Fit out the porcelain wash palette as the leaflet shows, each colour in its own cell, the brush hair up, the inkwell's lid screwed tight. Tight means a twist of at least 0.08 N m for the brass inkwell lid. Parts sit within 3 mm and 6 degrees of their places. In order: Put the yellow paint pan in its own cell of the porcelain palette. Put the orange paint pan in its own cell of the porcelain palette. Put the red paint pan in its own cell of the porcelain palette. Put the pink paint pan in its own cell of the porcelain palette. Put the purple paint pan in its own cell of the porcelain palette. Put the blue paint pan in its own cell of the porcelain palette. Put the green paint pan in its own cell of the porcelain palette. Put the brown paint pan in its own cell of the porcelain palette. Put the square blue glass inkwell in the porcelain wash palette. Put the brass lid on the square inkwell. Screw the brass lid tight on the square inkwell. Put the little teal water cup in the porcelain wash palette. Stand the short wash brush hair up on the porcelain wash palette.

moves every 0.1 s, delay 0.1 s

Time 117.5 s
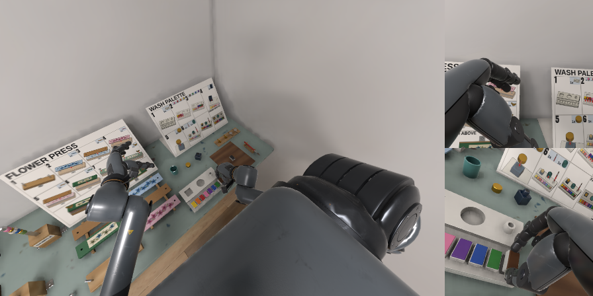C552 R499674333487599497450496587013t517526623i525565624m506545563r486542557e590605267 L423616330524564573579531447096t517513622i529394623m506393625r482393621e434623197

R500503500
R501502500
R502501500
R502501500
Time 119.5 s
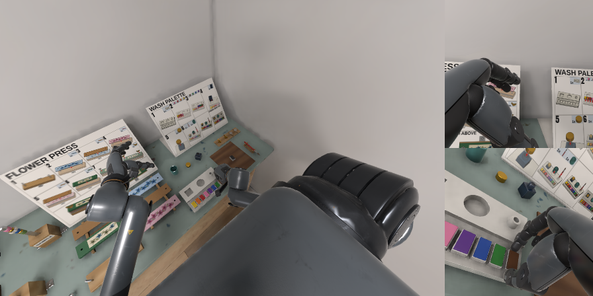C552 R499677332502600501450500587015t517524623i525567625m506545563r486542557e586608268 L423616330524564573579531447096t517513622i529394623m506393625r482393621e435623197

R496479504502497499500m500499503r500499503
R491472510505493496500i500501500m500499507r500499505
R484467518509489495500i500501500m500499508r500499505
R479472525510486494500m500499507r500499506e495499537
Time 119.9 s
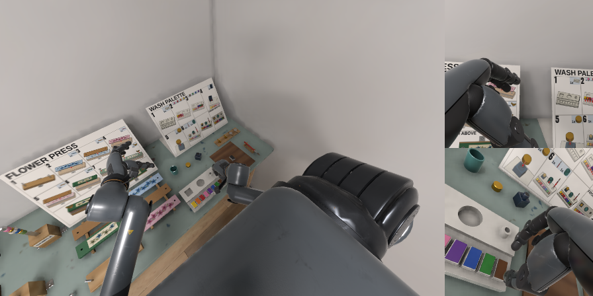C552 R497668335504600505445498584017t517523623i526569625m506544566r487542559e587607272 L423616330524564573579531447096t517513622i529394623m506393625r482393621e434623197

R475481529510486494500i500501500m500500505r500499505e489500541 L499500500
R473490533510486494500
R472496535510486494500m500501502r500500502 L500500500
R472500536510486494500
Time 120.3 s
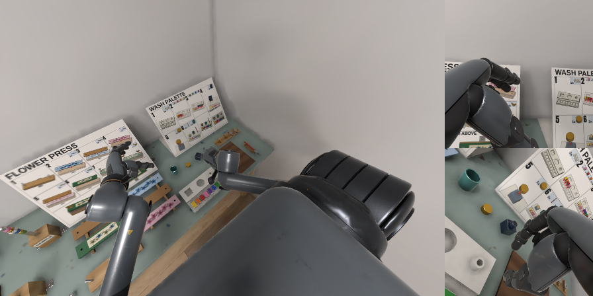C552 R487659348511597522429492570017t517523623i526570625m506544574r487540566e583608288 L423616330524564573579531447096t517513622i529394623m506393625r482393621e434623196

R472502536511486494500m500500501
R472508534511486495500
R474513531510487495500
R480515525508489496500
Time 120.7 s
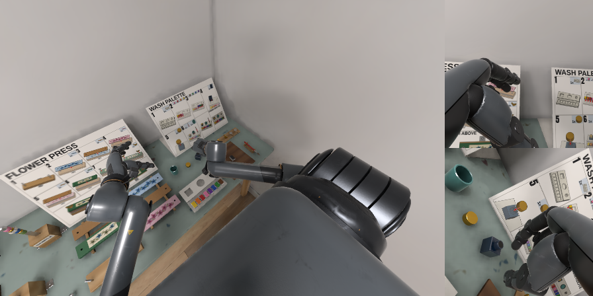C552 R475661364513591539415490552018t517523623i526570625m506544575r487541566e572608302 L423616330524564573579531447096t517513622i529394623m506393625r482393621e434623197

R486514517506492497500
R494509508503495499500
hold
hold
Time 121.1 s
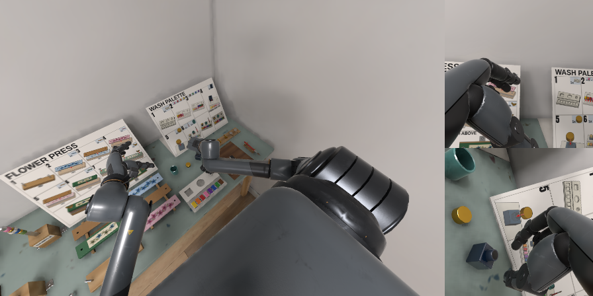C552 R469666373513587548409491540018t517523623i526570625m506544575r487541566e566609307 L423616330524564573579531447096t517513622i529394623m506393625r482393621e435623196

R500500499
hold
hold
hold
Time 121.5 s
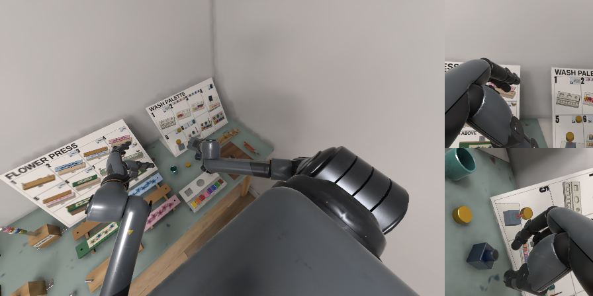C552 R469666373512587548409490540018t517523623i526570625m506544575r487541566e566609307 L423616330524564573579531447096t517513622i529394623m506393625r482393621e434623197

R499501499
hold
hold
hold
R498506499500498500500t500494500i501506500
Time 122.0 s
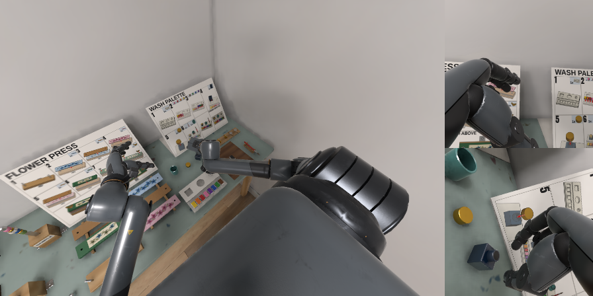C552 R469667372512587548409490540018t517523623i526570625m506544575r487541566e565609307 L423616330524564573579531447096t517513622i529394623m506393625r482393621e434623197

R496513498500497500500t500493500i501507500
R496515498500497500500
R497513498500498500500
R499512499
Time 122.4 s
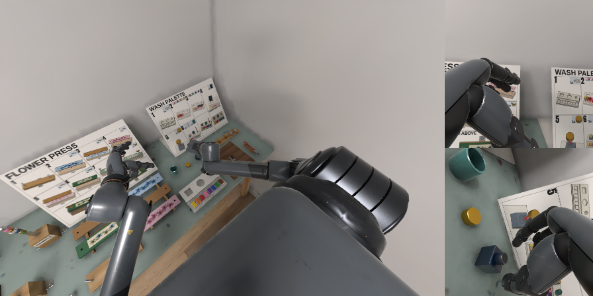C552 R467671372511587549407491537027t517517623i526577625m506544575r487541566e564610306 L423616330524564573579531447096t517513622i529394623m506393625r482393621e434623197

R500511500t500499500
R500511500
R500510500
R500506500
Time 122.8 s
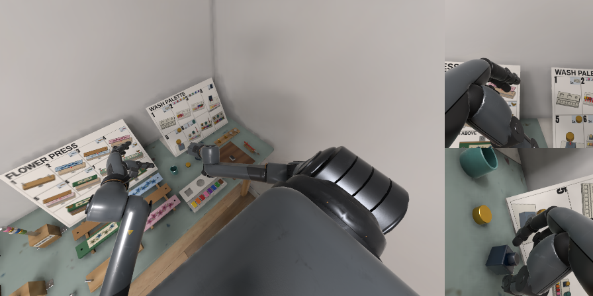C552 R467676372510587549407491536028t517516623i526577625m506544575r487541566e562612305 L423616330524564573579531447096t517513622i529394623m506393625r482393621e434623197

hold
hold
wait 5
Rt500505500i500495500
hold
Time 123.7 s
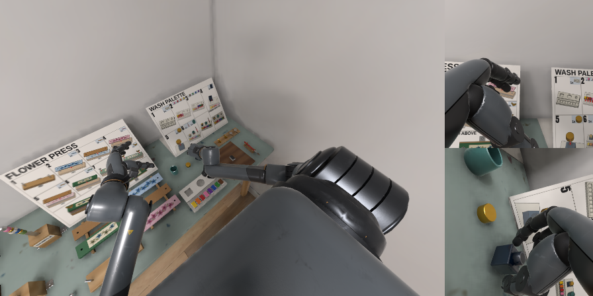C552 R467677372510587549407491536028t517515623i526577625m506544575r487541566e561612304 L423616330524564573579531447096t517513622i529394623m506393625r482393621e434623197

Rt500505500
Rt500504500i500495500
Rt500504500i500495500
hold
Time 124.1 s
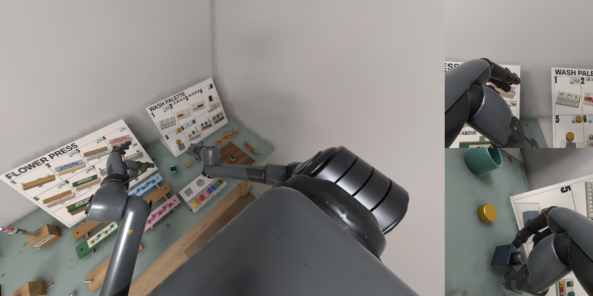C552 R467677372510587549407491536021t517521623i526572625m506544575r487541566e561612304 L423616330524564573579531447096t517513622i529394623m506393625r482393621e434623197

Rt500504500i500495500
Rt500504500i500499500
Rt500502499i500497499
Rt501507499i500492498m500500498r500500498
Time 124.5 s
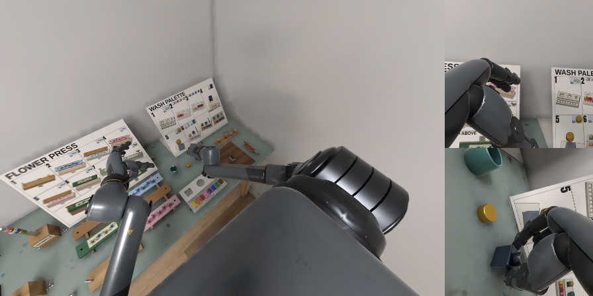C552 R467677372510587549407491536016t517524624i525569625m506544575r487541566e561612304 L423616330524564573579531447096t517513622i529394623m506393625r482393621e434623197

Rt501511497i499487496m500500497r500500497
R500499500t501512497
R500497500t501513497i499487497m500500497r500500497
R500487499t502513497i499488497m500500497r500500497e506494507
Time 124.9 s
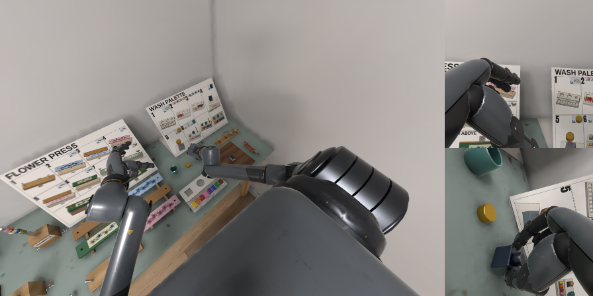C552 R467677372510587549407491536014t516524623i525567624m506544572r487541564e562612304 L423616330524564573579531447096t517513622i529394623m506393625r482393621e434623197

R500475496500501500500m500500497
R498465488499505499500m500500497r500500497
R497462478497510499500
R495467468497514499500m500500497r500501497
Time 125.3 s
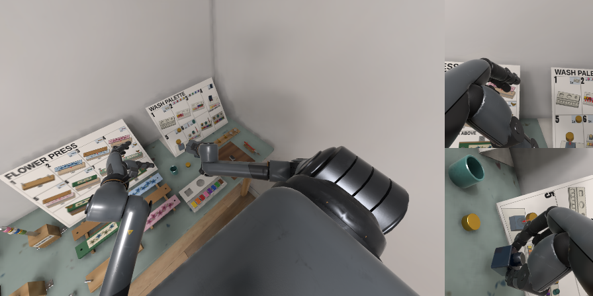C552 R466666368513587547409491541014t515525623i525567625m506544568r487541560e564610306 L423616330524564573579531447096t517513622i529394623m506393625r482393621e434623196

R494475459496515499500
R493486453496515499500t504513497m500500497r500501498
R493494451497515499500
R493500449497515498500e479516476
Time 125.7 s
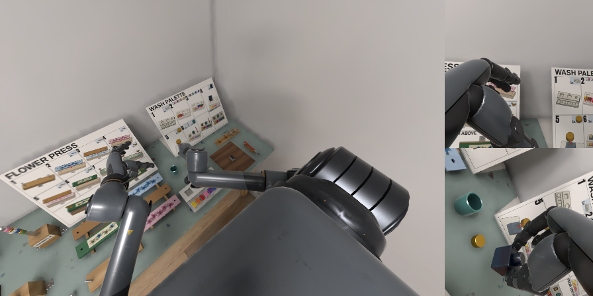C552 R464656350523589539420495560014t516525623i525567625m506544565r487542558e561615300 L423616330524564573579531447096t517513622i529394623m506393625r482393621e434623197

R493502449496515498500m500501498r500501499e478514476
R493507452496514499500
R493513455496514499500
R495518465497512499500
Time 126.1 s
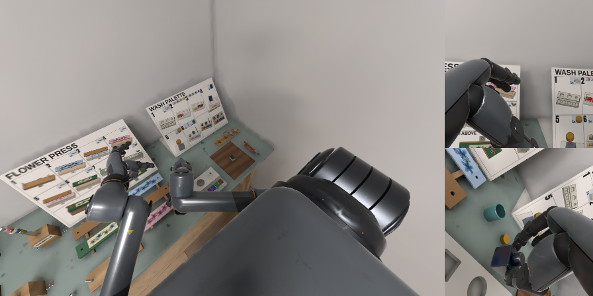C552 R462659329531591528434499575015t517524623i525567625m506545563r486543557e553621289 L423616330524564573579531447096t517513622i529394623m506393625r482393621e435623197

R497519476498509499500
R498517487499505499500
R499514493
R500508497499500500500
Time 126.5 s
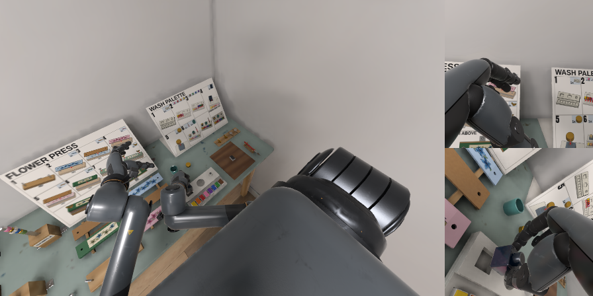C552 R461666320535591522443502582015t517524623i525567625m506545563r486543556e547624282 L423616330524564573579531447096t517513622i529394623m506393625r482393621e435623197

R500503499
hold
hold
R500503501499501501500
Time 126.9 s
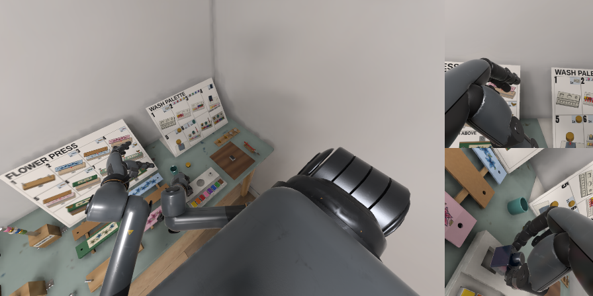C552 R460667319535591522443502582015t517524623i525567625m506545563r486543556e547624281 L423616330524564573579531447096t517513622i529394623m506393625r482393621e434623197

R499506501498501502500
R500506500
R500504499500500501500
R500504500
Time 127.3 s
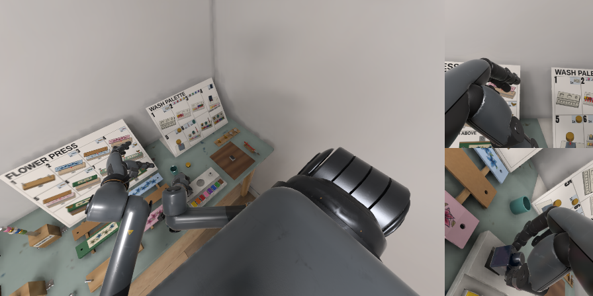C552 R460670319534592520444503583015t517524623i525567625m506545563r486543556e547624281 L423616330524564573579531447096t517513622i529394623m506393625r482393621e434623197

R500503500
R500502501
R500501502
hold
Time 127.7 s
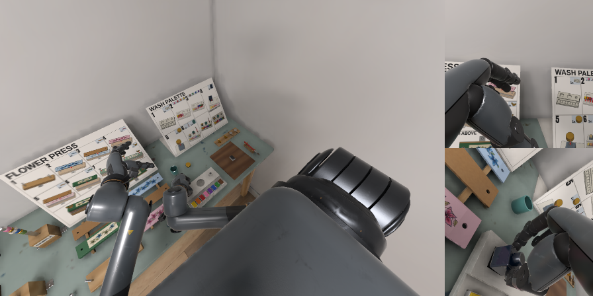C552 R460671320533592520444502583015t517524623i525567625m506545563r486543556e547624281 L423616330524564573579531447096t517513622i529394623m506393625r482393621e435623197

R500500502
R500501501502500500500
R500501500504500500500
R500501498506500500500
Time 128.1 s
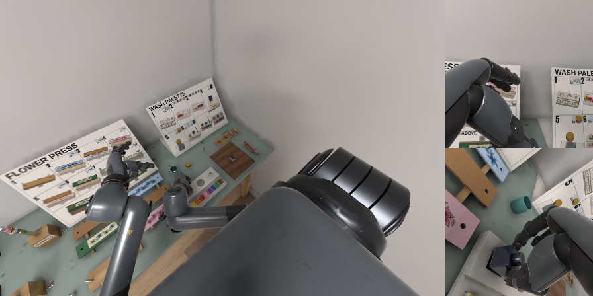C552 R460671320533592522444501583015t517524623i525567625m506545563r486543556e547624281 L423616330524564573579531447096t517513622i529394623m506393625r482393621e434623197

R500501498508500500500
R500502498508500500500
R500502498507500500500
R499502498
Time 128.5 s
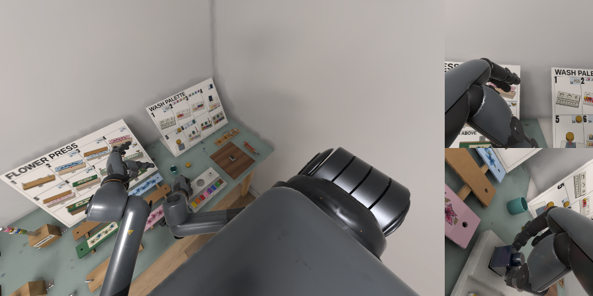C552 R460672320534589531444492582015t517524623i525566625m506545563r486543556e547624281 L423616330524564573579531447096t517513622i529394623m506393625r482393621e434623197

R499504499
R500505499
R500504499
R500503500
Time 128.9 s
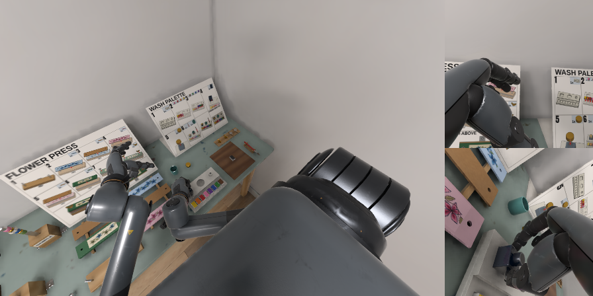C552 R460673319534588533444490582015t517524623i525567625m506545563r486543556e547624281 L423616330524564573579531447096t517513622i529394623m506393625r482393621e434623197

R500501500
hold
hold
Rt502510498i499490497
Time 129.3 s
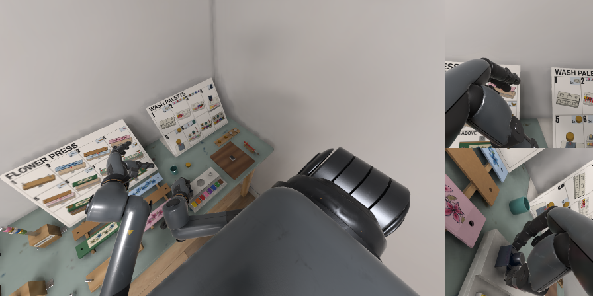C552 R460674319534588533444490582015t517524623i525567625m506545563r486543556e547624281 L423616330524564573579531447096t517513622i529394623m506393625r482393621e434623197

Rt501503499i500497499
Rt500499500i500501500
Rt500499500i500501500
Rt500498500i500502500
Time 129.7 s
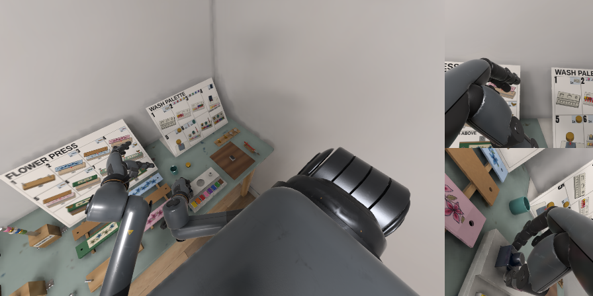C552 R460674319534588533444490582017t517523623i525568625m506545563r486543556e547624281 L423616330524564573579531447096t517513622i529394623m506393625r482393621e434623197

R500498500t500498500i500502500
R500489499t500494500i500507500m500500502r500499502e500500503
R499480499t500493500i501508500m500499506r500499505e500500503
R499477499t500495500m500500506r500497506e499500501
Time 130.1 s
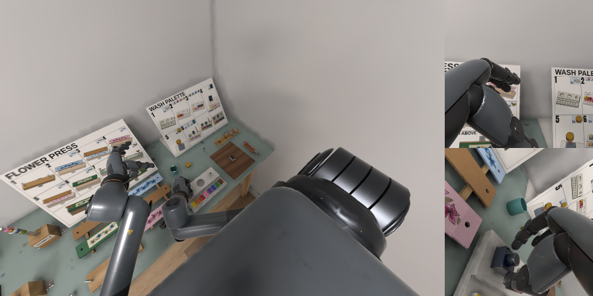C552 R460670319533588533444490582023t516519623i526572625m506545564r487542557e547624281 L423616330524564573579531447096t517513622i529394623m506393625r482393621e434623197

R499478498m500500506r500498506e498500500
R499487499m500500506r500499505
R499496500r500500504
Rm500499504
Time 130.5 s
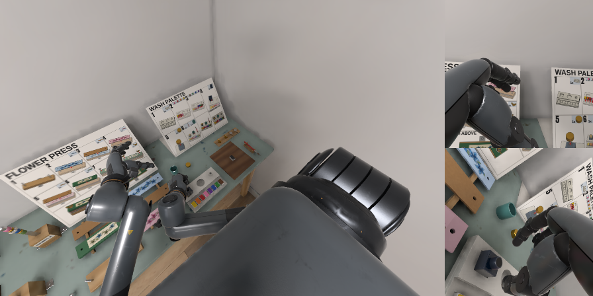C552 R460663319533588533444490582028t516515623i526577625m506544572r487540565e547624281 L423616330524564573579531447096t517513622i529394623m506393625r482393621e434623197

hold
Rm500500501
Rt500497501i500504501m500500504
Rt500489501i501511501m500502520
Rt501480500i502522500m500523541
Rt501477499i502522499m500555545
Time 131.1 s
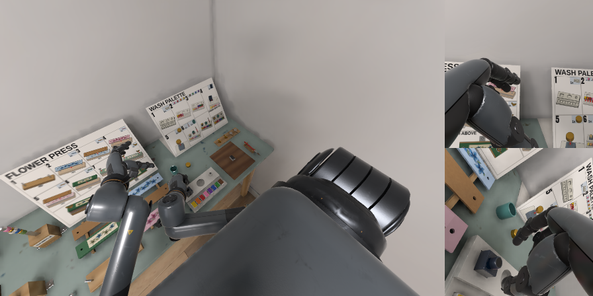C552 R460663319534588533444490582033t516512624i527581626m506543580r487540566e547624281 L423616330524564573579531447096t517513622i529394623m506393625r482393621e434623197

Rt501481498m500555530
Ri501509498m500543510
Rt500496499m500520500
Rm500509499
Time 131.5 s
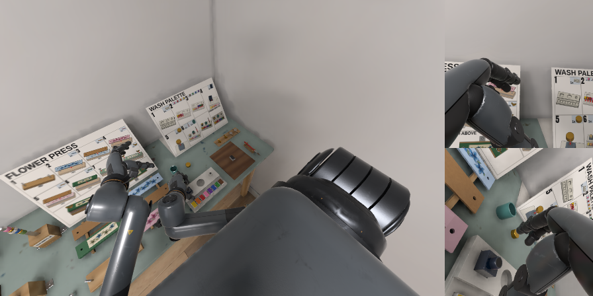C552 R460663319534588533444490582092t517490623i529603625m506594625r487540566e547624281 L423616330524564573579531447096t517513622i529394623m506393625r482393621e434623197

hold
R500498502t500503501i500497501m500498500
R499492512497496502500t500508502i499492501m500492500
R498487525493492504500t500511502i499488501m500488500
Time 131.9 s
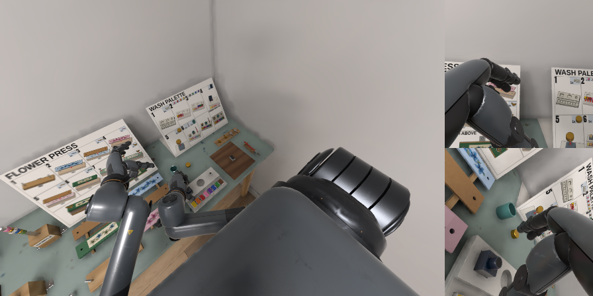C552 R460663319534588533444490582096t517487622i529605624m506607625r487540566e547624282 L423616330524564573579531447096t517513622i529394623m506393625r482393621e434623197

R498487536491489505500t500510501i499490500m500489500
R497489542490488506500t500512500m500488500
R497494545489487506500t499510500i499494499m500488500
R496499545489487507500t499510500i499491500m500488500
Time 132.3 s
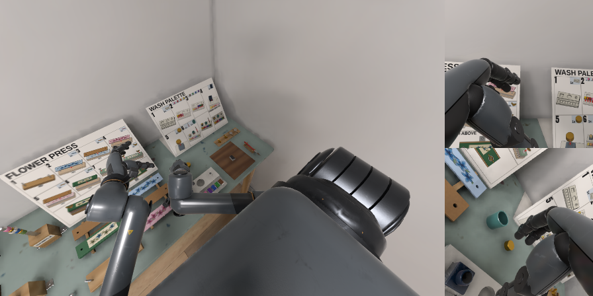C552 R458659333523594526433496574075t517500624i528591625m506593625r487540566e552621289 L423616330524564573579531447096t517513622i529394623m506393625r482393621e434623197

R496507542489487507500t500511500i499490500m500488500e510487528
R497516538489487507500t500510500i499490500m500489500
R499525533489487507500t500509500i499491500m500495500
R499530527490488507500t500502500i500495500m500496500
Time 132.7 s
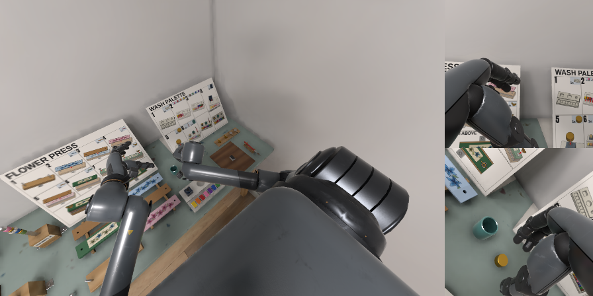C552 R456662350510599513420500559050t517513624i527581625m506578625r487540566e555616301 L423616330524564573579531447096t517513622i529394623m506393625r482393621e434623197

R500529520492490506500t500502500i500496500
R500522513494493504500t500499500m500499500
R500513506t500504499i500496499m500497499
R501505502499499501500t500502500i500499500m500499500
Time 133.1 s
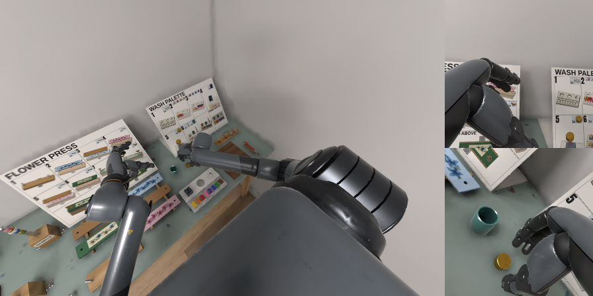C552 R456673359501600501412500547042t517516624i526575625m506575625r487540566e555612308 L423616330524564573579531447096t517513622i529394623m506393625r482393621e434623196

Rt500502500
Rt500501500i500501500m500501500
hold
hold
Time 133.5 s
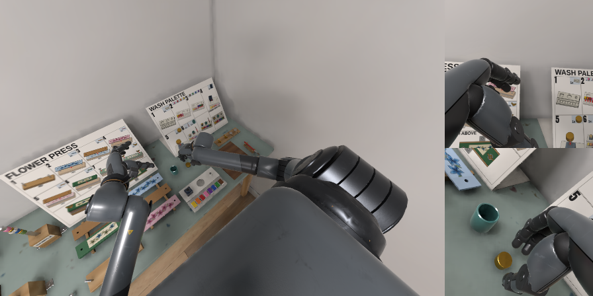C552 R456674360500600500411500546038t517519624i526574625m506574624r487540566e555612309 L423616330524564573579531447096t517513622i529394623m506393625r482393621e434623197

R500501499
hold
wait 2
R496505498
R493510497
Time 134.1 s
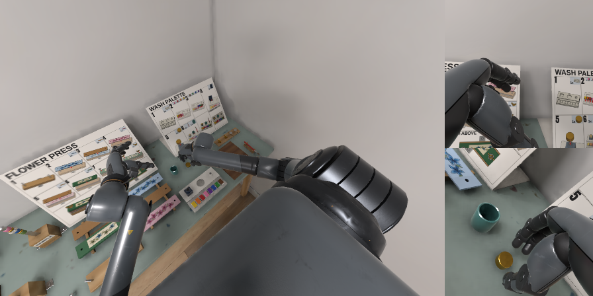C552 R456675359500600500411500546038t517519624i526574625m506574624r487540566e555612308 L423616330524564573579531447096t517513622i529394623m506393625r482393621e434623197

R494512498
R497511499
R499508500
R500506500
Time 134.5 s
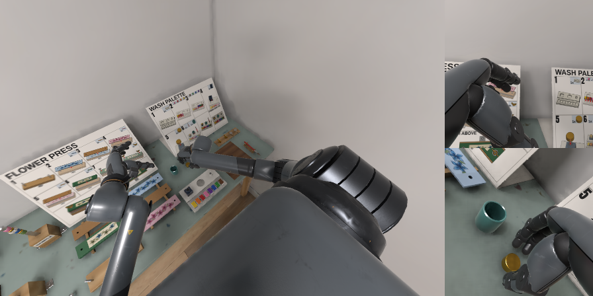C552 R454679358500600500411500546038t517519624i526574625m506574624r487540566e552613308 L423616330524564573579531447096t517513622i529394623m506393625r482393621e435623197

R501505500
R500504500
R500502500
hold
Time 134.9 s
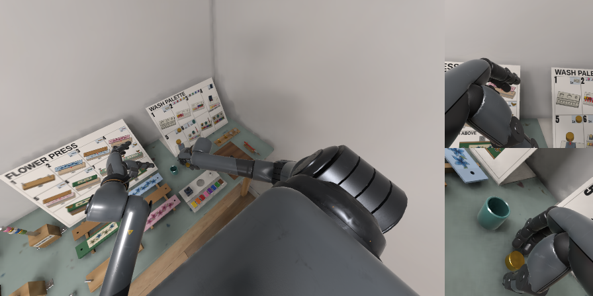C552 R454682358500600500411500546038t517519624i526574625m506574624r487540566e552613307 L423616330524564573579531447096t517513622i529394623m506393625r482393621e434623197

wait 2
Rt500503500i500497500m500498500
R500499500t500505500i500495500m500495500
hold
Rt500504500i500495500m500495500
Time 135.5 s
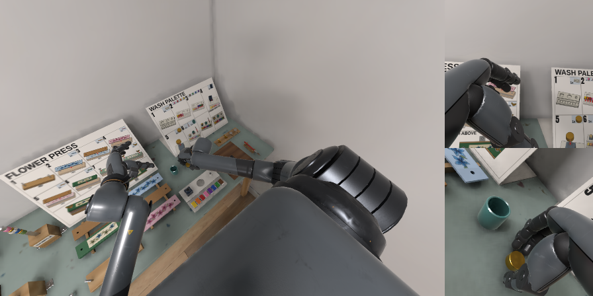C552 R454682358500600500411500546032t517523624i526571625m506571624r487540566e552613307 L423616330524564573579531447096t517513622i529394623m506393625r482393621e434623197

Rt500504500i500495500m500495500
Rt500504500i500495500
Rt500504500i500495500m500495500
Rt500501500i500495500m500495500
